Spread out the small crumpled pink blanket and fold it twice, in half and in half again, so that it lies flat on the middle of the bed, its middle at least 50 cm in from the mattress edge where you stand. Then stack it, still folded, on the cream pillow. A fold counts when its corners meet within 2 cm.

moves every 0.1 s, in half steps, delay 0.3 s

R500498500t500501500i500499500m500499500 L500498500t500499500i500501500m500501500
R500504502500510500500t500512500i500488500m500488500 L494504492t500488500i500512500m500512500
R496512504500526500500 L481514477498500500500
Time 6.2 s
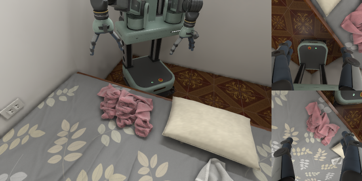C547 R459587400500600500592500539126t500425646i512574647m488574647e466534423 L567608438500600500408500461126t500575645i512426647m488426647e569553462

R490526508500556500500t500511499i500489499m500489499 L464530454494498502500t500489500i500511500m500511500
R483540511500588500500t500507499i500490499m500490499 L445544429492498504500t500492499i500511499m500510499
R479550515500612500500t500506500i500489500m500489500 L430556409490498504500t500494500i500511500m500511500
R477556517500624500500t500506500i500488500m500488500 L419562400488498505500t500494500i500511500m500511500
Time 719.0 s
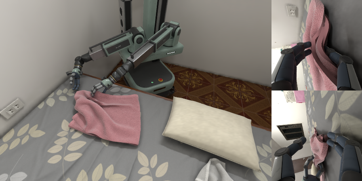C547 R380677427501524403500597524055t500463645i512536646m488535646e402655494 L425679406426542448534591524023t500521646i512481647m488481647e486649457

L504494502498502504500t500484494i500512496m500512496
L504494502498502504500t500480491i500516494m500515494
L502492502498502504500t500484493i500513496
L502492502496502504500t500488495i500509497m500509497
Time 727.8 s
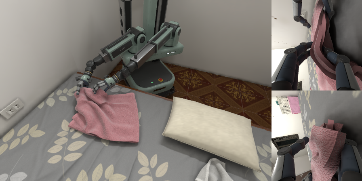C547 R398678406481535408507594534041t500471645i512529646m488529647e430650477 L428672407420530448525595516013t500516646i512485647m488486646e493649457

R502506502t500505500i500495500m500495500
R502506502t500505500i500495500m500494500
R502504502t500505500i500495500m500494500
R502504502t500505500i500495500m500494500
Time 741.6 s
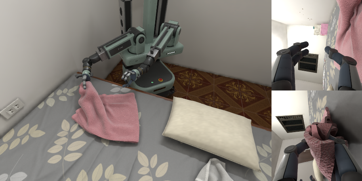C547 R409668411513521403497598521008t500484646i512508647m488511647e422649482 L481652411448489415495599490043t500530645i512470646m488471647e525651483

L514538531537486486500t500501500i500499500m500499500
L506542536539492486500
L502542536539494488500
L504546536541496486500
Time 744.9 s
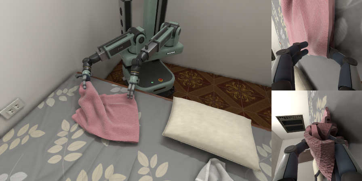C547 R409668411513521403497598521008t500484646i512508647m488511647e422649482 L487683406484569430515572568045t500532645i512469646m488469647e511638468

Lt500500501
hold
hold
hold
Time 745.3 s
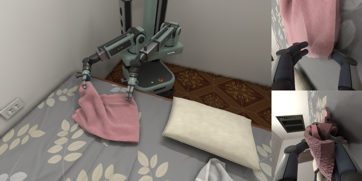C547 R409668411513521403497598521008t500484646i512508647m488511647e422649482 L486683403485572432516570570045t500531645i512469646m488469647e509637465

Lt500501500
Lt500502500
Lt500495500i500504500m500505500
L500502502
L502504502i500504500m500505500
L502504504t500495500i500504500m500505500
L502504504t500495500i500504500m500505500
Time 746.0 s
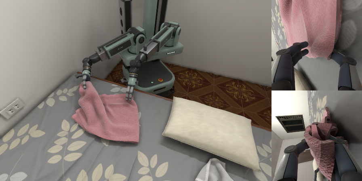C547 R409668411513521403497598521008t500484646i512508647m488511647e422649482 L486684403485572432516570570041t500529646i512471646m488471647e509637465

L502504504t500495500i500504500m500505500
L502502504t500495500i500504500m500505500
L502502506t500495500i500504500m500505500
L502502506t500495500i500504500m500505500
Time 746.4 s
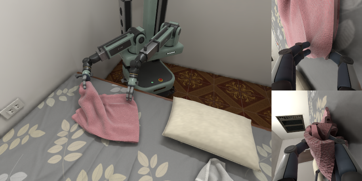C547 R409668411513521403497598521008t500484646i512508647m488511647e422649482 L486685403485572432516570570030t500523646i512476646m488477647e510638465

L500504504t500495500i500504500m500506500
L500504504t500495500i500504501m500506500
L502504504t500494499i500504500m500506499
L502504506t500494500i500505500m500507499
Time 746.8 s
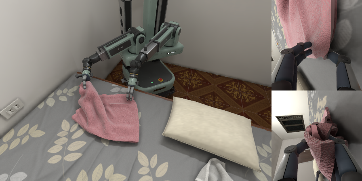C547 R409668411513521403497598521008t500484646i512508647m488511647e422649482 L486685404485572432516570570019t500517646i512480646m488482647e510639466

L502504506t500494500i500506500m500508499
L502504506t500494500m500503499
L502506506t500497499i500507499
Li500508499
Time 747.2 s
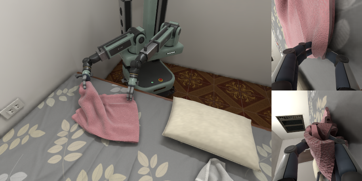C547 R409668411513521403497598521008t500484646i512508647m488511647e422649482 L486686405485571432516570570014t500514647i512483647m488483648e510639467

hold
R500488496 L508484502496498502500t500491497i500507497m500509497
R496468490498502500500 L522452499486498505500t500481491i500515493m500517493
R493452484 L536422496476496505500t500472484i500522489m500525489
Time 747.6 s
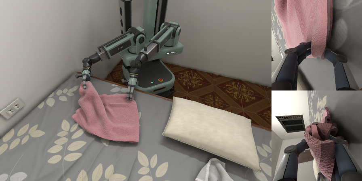C547 R409668411513521403497598521008t500484646i512508647m488511647e422649482 L486687406485571431515570569012t500512646i512485648m488481648e510640468

R491442482496504500500 L542404494470496505500t500471483i500522489m500525489
R491440480496504498500 L544398494468496506500
R491440480494504498500 L544398494468496506500t500474484
R495430474494504498500 L543392484470496505500
